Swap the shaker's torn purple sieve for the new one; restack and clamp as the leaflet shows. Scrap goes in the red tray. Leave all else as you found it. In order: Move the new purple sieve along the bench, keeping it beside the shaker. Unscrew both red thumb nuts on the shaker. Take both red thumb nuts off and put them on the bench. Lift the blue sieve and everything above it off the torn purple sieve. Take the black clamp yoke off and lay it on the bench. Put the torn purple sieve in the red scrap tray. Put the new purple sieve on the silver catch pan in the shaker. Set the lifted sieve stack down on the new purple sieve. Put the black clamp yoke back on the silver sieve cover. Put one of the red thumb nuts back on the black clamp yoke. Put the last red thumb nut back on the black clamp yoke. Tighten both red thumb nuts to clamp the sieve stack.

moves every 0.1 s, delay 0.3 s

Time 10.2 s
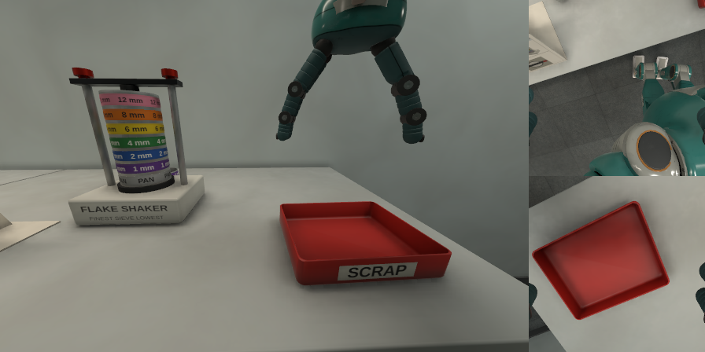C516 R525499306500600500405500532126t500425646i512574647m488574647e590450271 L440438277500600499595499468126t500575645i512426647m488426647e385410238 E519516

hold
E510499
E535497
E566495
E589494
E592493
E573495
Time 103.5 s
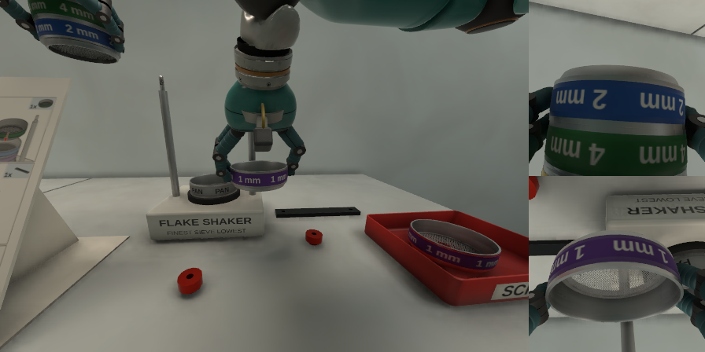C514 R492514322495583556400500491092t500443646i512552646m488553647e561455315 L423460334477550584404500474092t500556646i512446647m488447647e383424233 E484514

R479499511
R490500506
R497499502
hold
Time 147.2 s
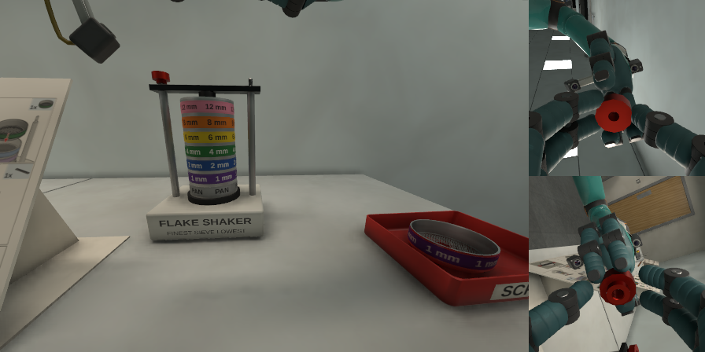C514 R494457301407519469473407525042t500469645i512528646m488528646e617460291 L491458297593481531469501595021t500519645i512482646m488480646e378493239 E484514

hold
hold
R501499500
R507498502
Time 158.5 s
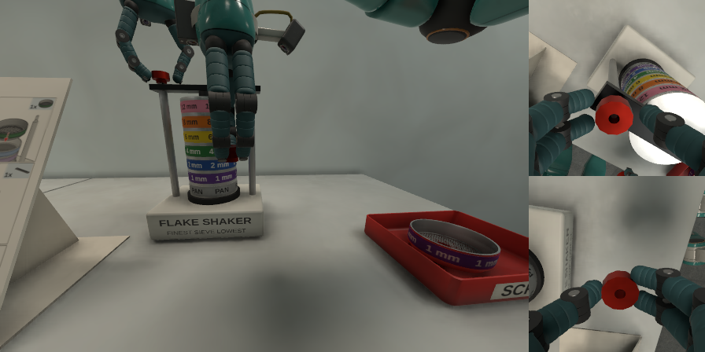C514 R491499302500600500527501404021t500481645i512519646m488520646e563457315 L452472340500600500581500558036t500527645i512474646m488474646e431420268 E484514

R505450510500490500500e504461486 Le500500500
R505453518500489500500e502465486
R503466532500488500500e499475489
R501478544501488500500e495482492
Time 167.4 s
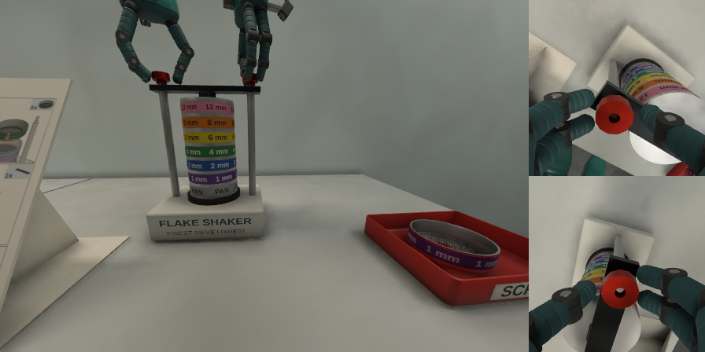C514 R494472344500600500546500411032t500475646i512524646m488524647e556433309 L452472340500600500581500558036t500527645i512474646m488474646e431420268 E484514

hold
Rt500504500i500497501m500495500 L500500500500501500500t500497500i500504500m500504500
R499500500500501500500t500505500i500496501m500494500 Lt500496500
R499500499500502500500t500505500i500495500m500494500 L500500500500501501500i500504500m500504500
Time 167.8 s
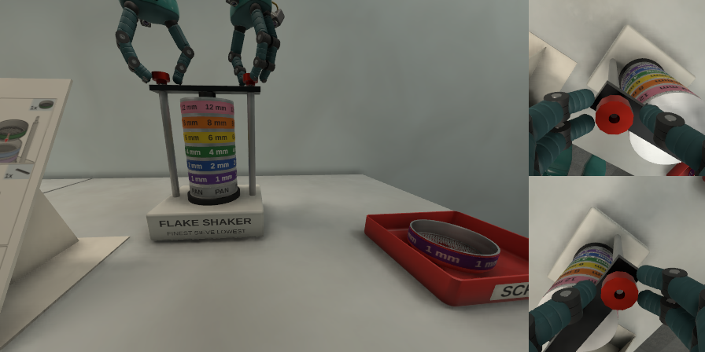C514 R494472345500600500568500427032t500475646i512524646m488524647e556433309 L452472340500600500581500558036t500527645i512474646m488474646e431420268 E484514

R500500500t500505500i500494500m500499499 L500500500500502501500t500496500i500504500m500504500
R500500501500502500500t500505500i500494500m500500499 L500500501500502500500t500496500i500504500m500504500
R500500501500504500500t500503499i500497499m500495498 L500500500500503499500i500504500m500504500
R500501500500512500500t500509496i500492497m500488497 L500500500500512500500t500496500i500504500m500499500
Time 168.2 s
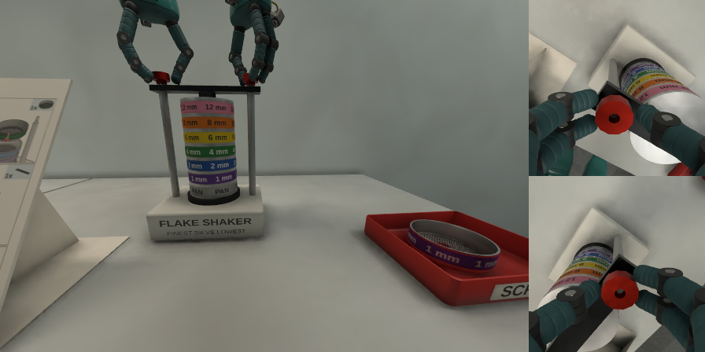C514 R494472344500600500567499426025t500479646i512521647m488521647e556433309 L452472340500600500582500557029t500524645i512478646m488478646e431420268 E484514

R501501500500523500500t500512495i500489496m500486496 L500500500501523501500t500498499i500502499m500502499
R501500501500536500500i500490496 L500501500501537501500t500491497i500506498m500507498
R500500501500546500500t500512495e501493497 L500501500501546501500t500488496i500509497m500511497
R500500501500552500500t500513495i500490496m500487496 L500500500501551501500
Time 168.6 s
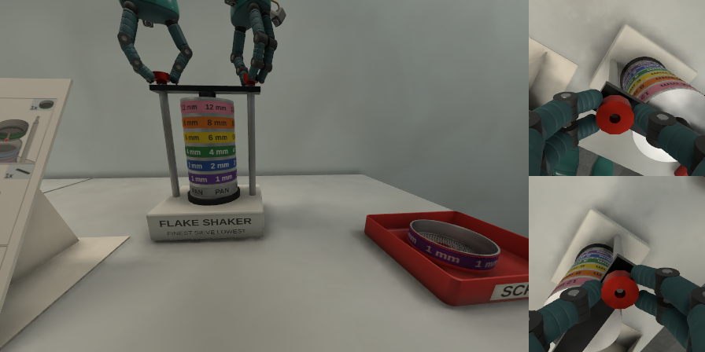C514 R494472344500600500561500421022t500481645i512519647m488520647e556433309 L452472339500600500587500550023t500521645i512481647m488480647e430420268 E484514

R501500500500553500500t500515494i500488496m500486496 L499500499501552501500i500509497m500510497
R500500500500553500500t500516493i500486495m500485495e501495497 L499500499500552501500t500489496e496505501
R500500500500552500500t500517493m500484495 L499500500500552501500
R500500500500553500500 L498500500501553501500t500486495i500510497m500511497e497504501
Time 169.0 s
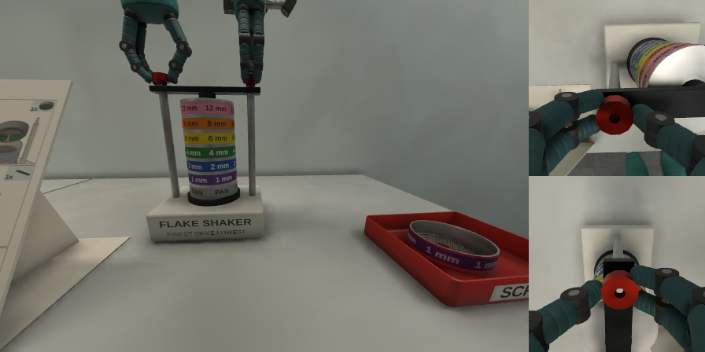C514 R494472344500600500492500400020t500481645i512518646m488519647e557432308 L453473339500600501598501478021t500519645i512482646m488481646e427423269 E484514

R500501501500552500500e500493497 L498500500501552500500t500488496i500509497m500509497
R500501500500552500500 L498500500501552501500t500486495i500510497m500510497
R500501500500552499500 L498500500501552501500t500485494i500511496m500512496
R500501501500553499500e499493496 L498500500501552501500t500483493i500513495m500513495e496504501
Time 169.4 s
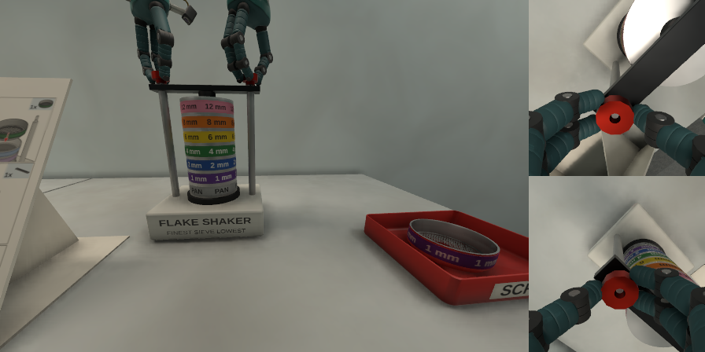C514 R495471344500600500424500435020t500482645i512518646m488519647e557428307 L452472339500600500554500416020t500519645i512482646m488481646e426424270 E484514

R500501501500553500500 L497501501501552501500
R500501500500553500500 L497500501501552501500
R500501501500552500500e499493496 L498500501501552501500e498504501
R500501501500553500500 L498500502501553500500
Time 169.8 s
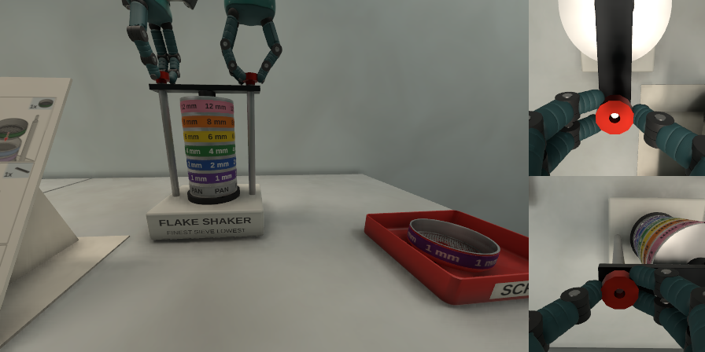C514 R495472344500600500400500497020t500482645i512518646m488519647e557426306 L452472339500600500490500401020t500519645i512482646m488481646e425426270 E484514

R500501500500552500500 L498500502501552500500
R500501501499553500500e497492496 L498500502501552501500e500503501
R500501501499552500500 L498500502502552501500
R500502500500552500500 L499500502502552501500
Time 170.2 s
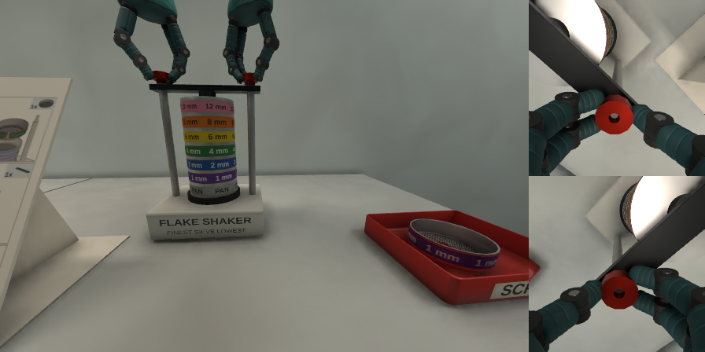C514 R494472344500600501434499575020t500481645i512518646m488519647e557423304 L452472339500600500417500445020t500519645i512482646m488481646e424429272 E484514

R500502500500553499500e496492495 L499501502501553501500e500504502
R500502501499553499500 L500501502501552501500
R500502501499553500500 L500500502501552500500
R500502500500553500500e497492494 L500501502501552500500e500503501
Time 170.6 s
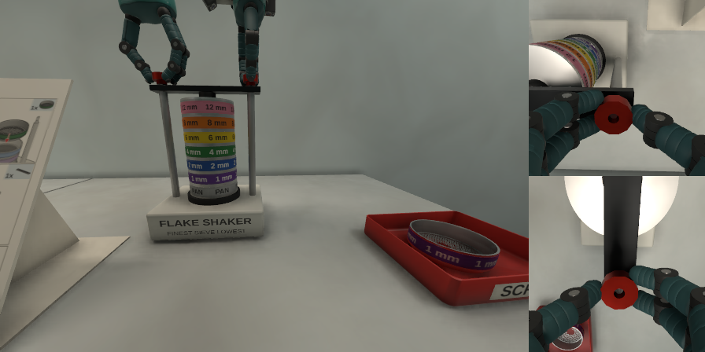C514 R494472343500600501505499600020t500481645i512518646m488519647e556420302 L452472339500600500402500519020t500518645i512482646m488481646e423431272 E484514

R500502500500553500500 L501501501501553501500t500486495i500513496
R500502500500552500500 L501500501502552501500t500485494i500514495m500515495
R500502500499548500500e495492494 L501500501501549501500t500487495i500512496m500513496
R500502500499531500500 L500500500501531500500t500485494i500513495m500514495
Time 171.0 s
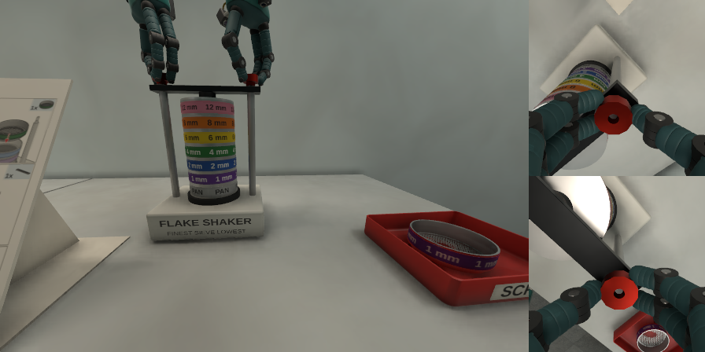C514 R494472344500600500575500567020t500481645i512518646m488519647e554417300 L452472340500600500443500582020t500518645i512482646m488481646e424432273 E484514

L500501500500511500500t500487495i500511496m500512496
R500502499500502500500 L500501500500502500500t500489496i500509497m500510497
hold
Lt500487495i500510497m500511496
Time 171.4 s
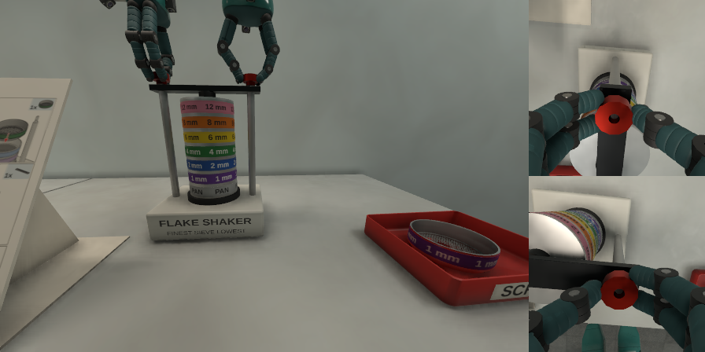C514 R494472344500600500599500517020t500481645i512518646m488519647e553415298 L452472340500600500496500600020t500519645i512482646m488481646e423434273 E484514

Rt500513495i500490497m500489497 Lt500492497i500507498m500508498
Rt500505499i500496499m500496499 L500500500500499500500t500497499i500502499m500503499
R500502499500496500500t500499500i500501500m500501500 L500500500500497500500t500501500i500499500m500499500
R500502499500487500500t500498500i500502500m500502500 L500500501500488500500t500502500i500498500m500498500
R500502499500476500500t500497500i500503500m500503500 L500500501500477500500t500503500i500497500m500497500
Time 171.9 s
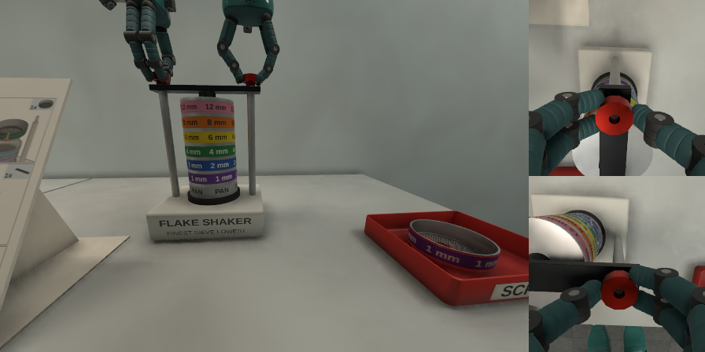C514 R494472344500600500599500516020t500481645i512518646m488519647e553414298 L452472340500600500497500600021t500519645i512482646m488481647e423434273 E484514

R500501499500462500500t500496500i500504500m500504500 L500500500499463499500t500503500i500496500m500497500e501495498
R500500499500452500500t500496500i500504500m500505500 L499500500499453499500
R500500499500448499500m500503500e502507505 L499500500499449499500
R501499500500448500500m500501500 L500500499499448499500t500501500
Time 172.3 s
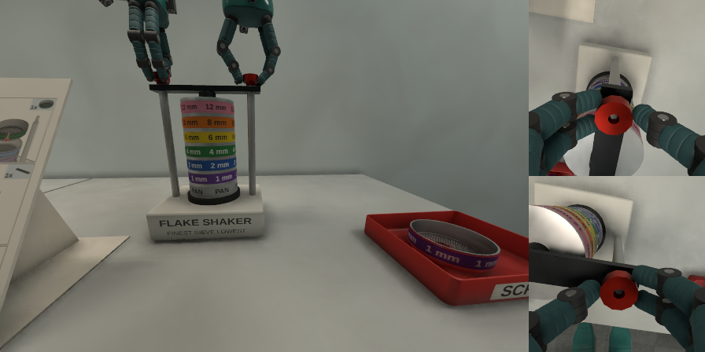C514 R494472344500600500592500540026t500478645i512521647m488522647e554416299 L452472340500600500472500596027t500522645i512479646m488478647e424433273 E484514

R501500500500448500500e503506505 L500500499499447500500t500501500i500499500
R501501500500448500500 L500500499499448500500t500501500
R501500500500448500500 L500500499499448499500t500501500e501494499
R501500501500447500500e501506504 L499501499499448499500
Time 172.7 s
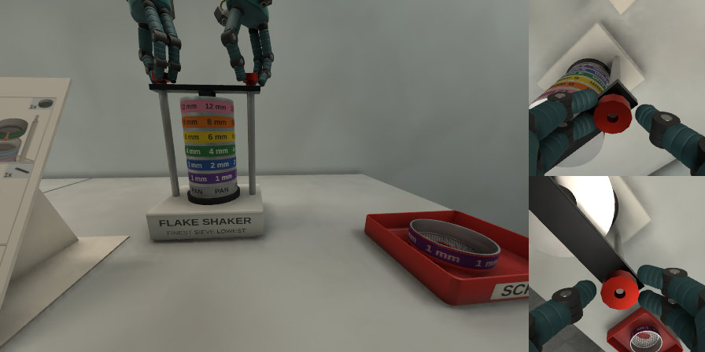C514 R494472343500600500547500588033t500475646i512525647m488525647e555419301 L452472340500600500419500558030t500524645i512477646m488476647e423432272 E484514

R501500501500448500500 L499499500499448499500
R501499500500448500500 L500499500499447499500
R501501500500447500500e501508504 L501500499499447499500e500494498
R500500501500447500500 L501500499499447499500
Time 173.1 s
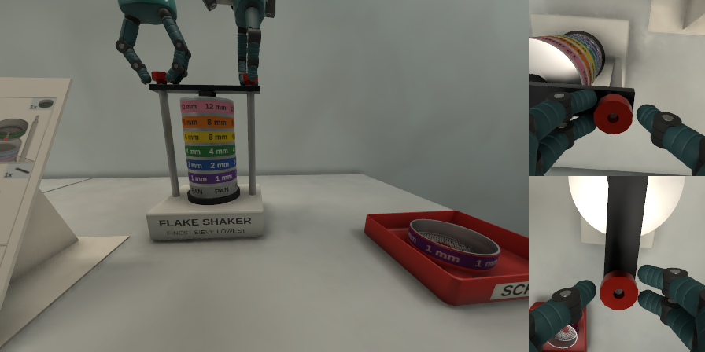C514 R494472344500600500462500592033t500474646i512525647m488525647e557422303 L452472339500600500403500475032t500525645i512476646m488476647e424429271 E484514

R500500501500447500500 L500499499499447499500
R500500501500448500500e500505503 L500500500499448499500e503495498
R500500501500447500500 L501500500499448499500
R500499501501447500500 L502500500499448499500
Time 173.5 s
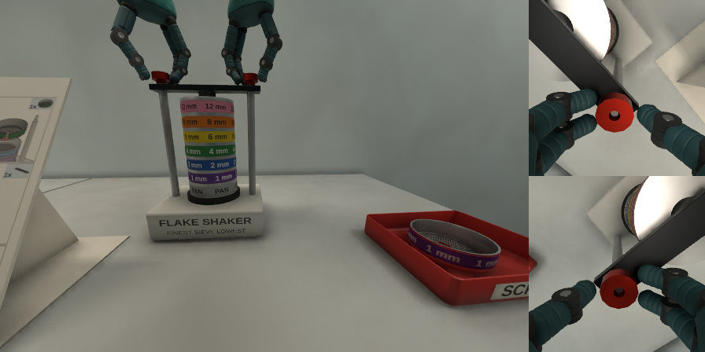C514 R495472344500600500412500547033t500474646i512525647m488525647e557425305 L452472339500600500442500419032t500525645i512476646m488476647e424427271 E484514

R500500501501448500500e499505503 L501501500499448499500e503494498
R500500501500447500500 L500500501499447499500
R499500501500447500500 L501499501499447499500
R499501501500448500500e498505502 L501501501499448499500e505495499
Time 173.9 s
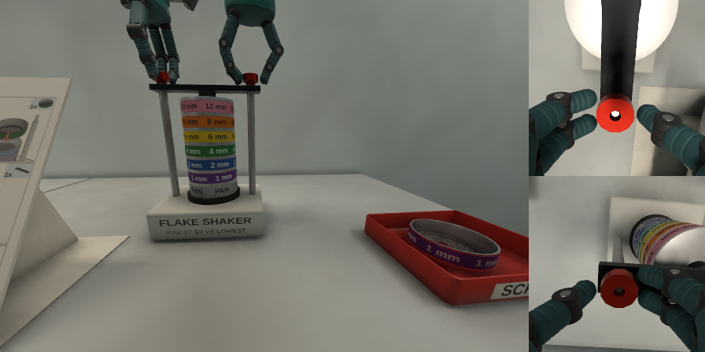C514 R495472344500600500407500462033t500474646i512525647m488525647e557428307 L452472339500600500524500403032t500525645i512476646m488476647e425425270 E484514

R499500500500448500500 L501500501499448499500
R500499500501447500500 L500499500499447499500
R500500500501447500500e499505502 L500500501499447499500e505495498
R499500500500447500500 L500500501499447499500
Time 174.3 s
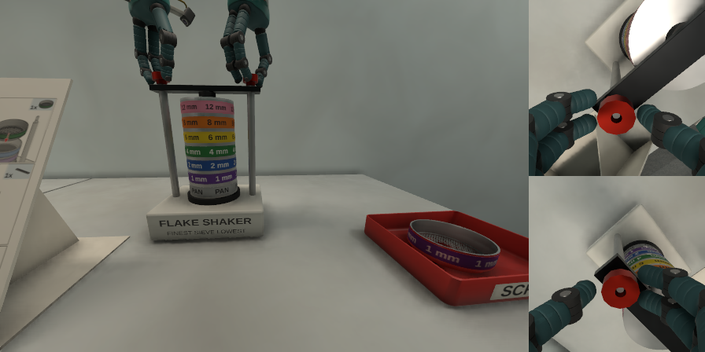C514 R494472345500600500461500408033t500474646i512525647m488525647e557431308 L452472339500600500586500449032t500525645i512476646m488476647e427423269 E484514

R499499500500448500500 L500500501499448499500
R499500500500452500500e499503501 L500500501499452499500e507495499
R500501500500469500500 L500500500499469500500
R500500500500488500500
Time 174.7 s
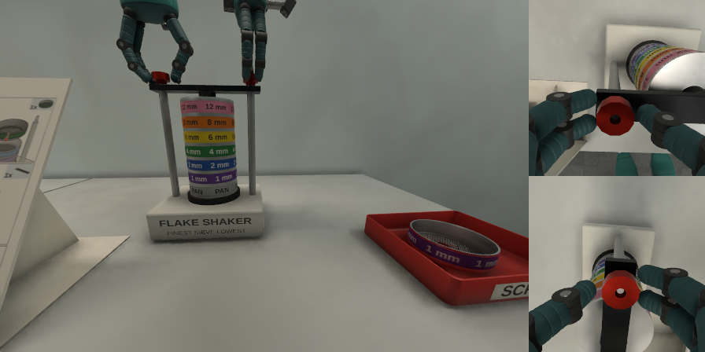C514 R494472344500600500537500407033t500474646i512525647m488525647e556433309 L452472339500600500597500525032t500525645i512476646m488476647e429421268 E484514

hold
hold
R500500500500501500500t500504500i500495500m500495500 Lt500497500i500503500m500505499
R500500500500502500500t500505500m500494500 L500500500500501500500t500496500i500504500m500506499
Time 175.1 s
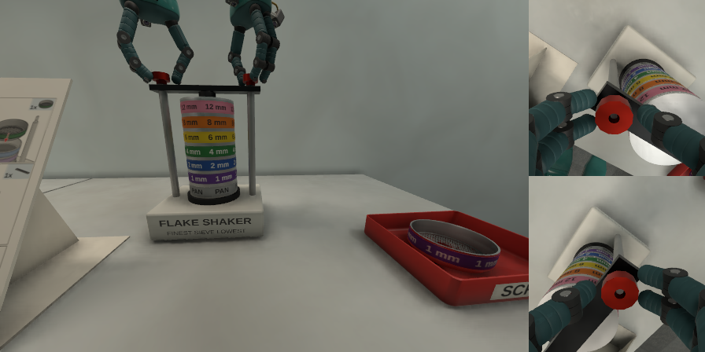C514 R494472345500600500569500427033t500474646i512525647m488525647e556434309 L452472340500600500581500558032t500525645i512476646m488476647e431420268 E484514

R500500500500502500500t500505500i500495500m500494500 L500500500500502500500t500496500i500504500m500505500
R500500500500502500500t500505500i500494500m500499500 Lt500496500i500504500m500499500
Rt500505500i500494500 L500500501500502500500t500496500i500504500m500499500
R500500500500503500500t500503499i500498499m500495498 L500500501500504500500t500501500i500504500
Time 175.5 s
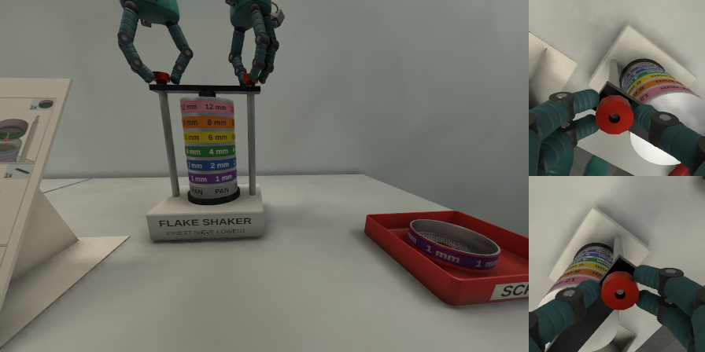C514 R494472345500600500567500426025t500479645i512521647m488521647e556434309 L452472339500600500582500557025t500522645i512479646m488480646e431420268 E484514

R500500500500512500500t500509496i500493497m500489496 L500501500501512500500t500497499i500502499m500504499
R500500500500523500500t500513495i500490496m500487496 L500500500501523500500t500490496i500507497m500510497
R500500500500537500500 L500500499501536501500t500487496i500509497m500511497
R500500500500547500500e501493497 L500500499501546501500
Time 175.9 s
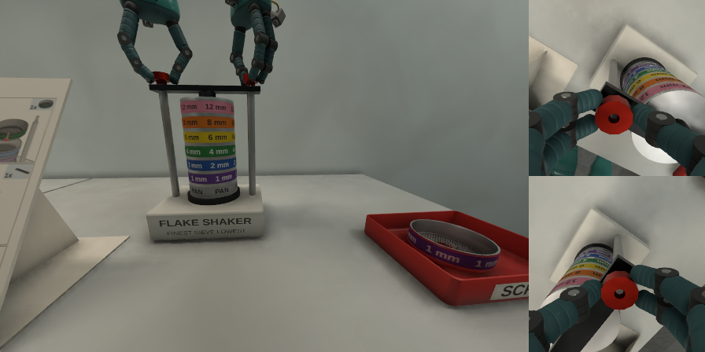C514 R494472344500600500564500423022t500480646i512519647m488521647e556433309 L452472340500600500585500553024t500521645i512481647m488478647e431420268 E484514

R500500500500551500500 L500500499501551501500t500488495i500509497m500510497
R500500500500552500500t500513495i500489496m500487496 L499500499501552501500t500488495m500511497e497503502
R500500500500553500500m500488496 L499500499500552501500t500487495i500510497
R500500500500553500500t500514494i500488496m500487496e500493497 L499500499501553501500
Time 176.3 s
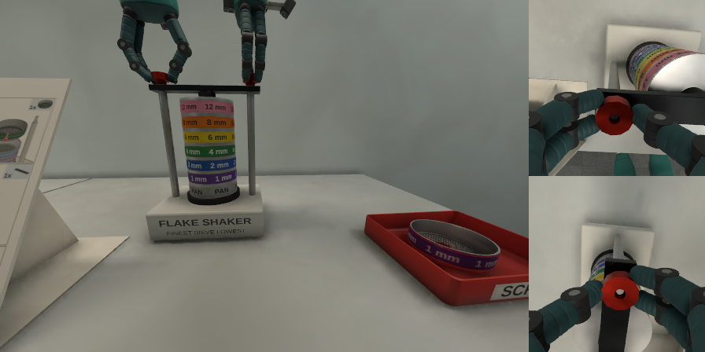C514 R494472344500600500502500400020t500481645i512518647m488520647e557432308 L452472339500600501599500488021t500519645i512482646m488480646e427422269 E484514

R500500500500553500500t500516493i500487495m500485495 L498500499501553501500t500486494i500511496m500512496
R500500500500553500500t500517493i500486495 L498500499501552501500t500485494
R500500501500553500500e499494497 L498500500501552501500t500484494i500512496m500513496e496503501
R499500501500552500500 L497500500501552501500t500483493
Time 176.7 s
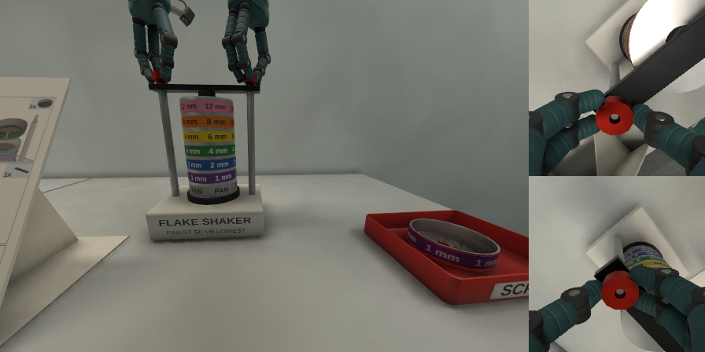C514 R495472344500600500431500428020t500482645i512518646m488520647e557429307 L452472339500600501562500422020t500519645i512482646m488481646e426424270 E484514

R499500501500552500500 L497500501501552501500
R500501501500552500500e499493496 L497500501501552501500i500513495m500514495e498503503
R499501501500553499500 L497500501501552501500
R499500501500553500500 L497500502501552501500
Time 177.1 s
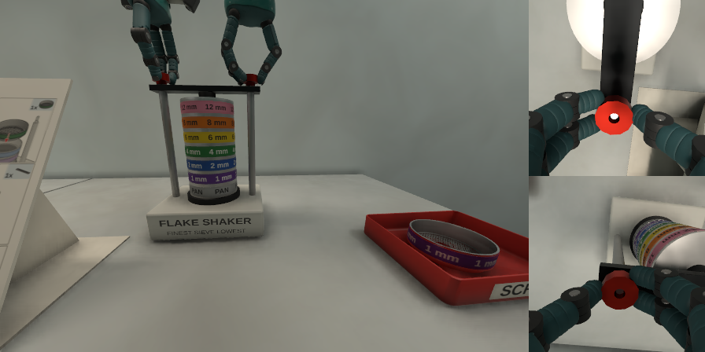C514 R495472344500600500400500497020t500482645i512518646m488519647e557427306 L452472339500600500489500401020t500519645i512482646m488481647e424427271 E484514

R500501501500553500500e499491495 L497500502501552501500
R500501501500553500500 L498500502501552501500
R500501501500553500500 L498500502501553501500e501503502
R500501501500553500500 L498500503501553500500
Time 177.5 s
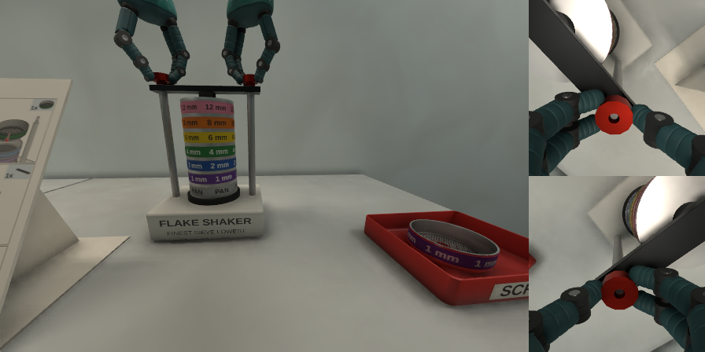C514 R494472343500600500427500568020t500482645i512518646m488519647e557424305 L452472339500600500423500437020t500519645i512482646m488481647e423429271 E484514

R500501501500552500500 L499500502502552500500
R500501501499553499500e496492495 L499500502502552501500e500503501
R500501501499552500500 L500500502501551501500
R500501501500553500500 L500500502501552501500
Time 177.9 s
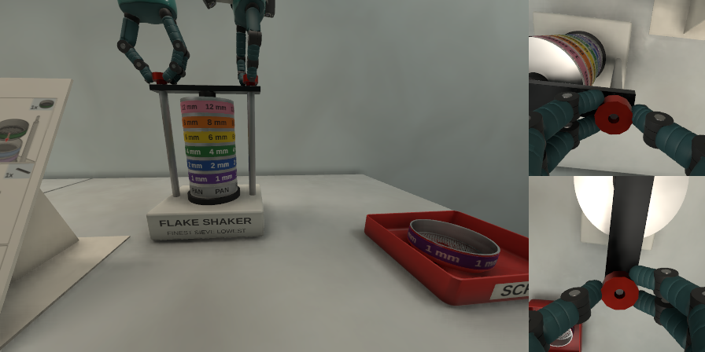C514 R494472343500600500496500600020t500482645i512518646m488519647e556421303 L452472339500600500401500510020t500518645i512482646m488481647e423431272 E484514

R500501500500553500500t500515494i500488496m500487496e496492494 L500500502501553501500e500502502
R500501500500553499500t500516493i500487495m500486496 L501500502501553501500
R500501500500553500500t500517492i500486495m500485495 L501500501501553500500
R500501500499549500500e496492494 L501500501501549500500
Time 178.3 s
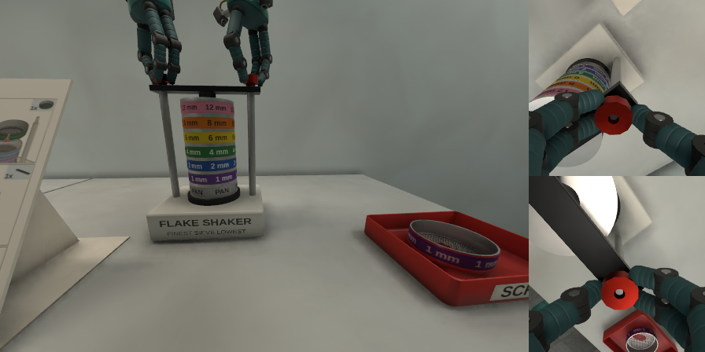C514 R494472344500600500567500574020t500482645i512518646m488519647e555418301 L452472339500600500435500576020t500518644i512482646m488480647e423432273 E484514

R500501500499530500500t500517493 L501500500501530500500
R500501499500511500500 L501500500501512500500
R500501499500502500500
hold
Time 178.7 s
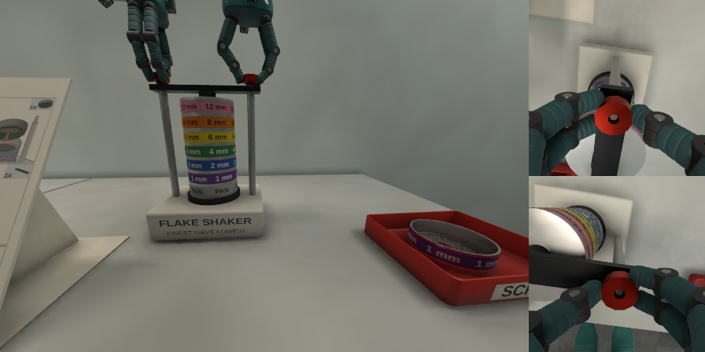C514 R494472344500600500598500518020t500482645i512518646m488519647e553415298 L452472340500600500495500600020t500518645i512482646m488480647e424434273 E484514

Rt500513495i500490497m500489497 Lt500488496i500510497m500511497
R500501499500499500500t500504499i500496499m500496499 L501500500500499500500t500496499i500503499m500504499
R500501499500496500500t500499500i500501500m500501500 L500500500500497500500t500501500i500499500m500499500
R500501499500487500500t500498500i500502500m500502500 L500500500500488500500t500502500i500498500m500498500
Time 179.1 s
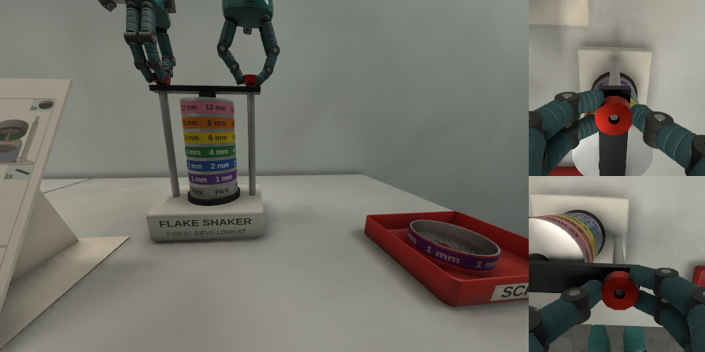C514 R494472344500600500599500516020t500481645i512518646m488519647e553415298 L452472340500600500497500600020t500518645i512482646m488480647e423434273 E484514

R500501499500476500500t500497500i500503500m500503500 L500500500500477500500t500503500i500497500m500497500
R500501499500463500500t500497500i500504500m500504500 L500500500499463500500t500503500i500497500m500497500e501496497
R500500499500453500500t500497500e504506504 L499500500499453499500
R501499499500448500500 L499500500499448499500
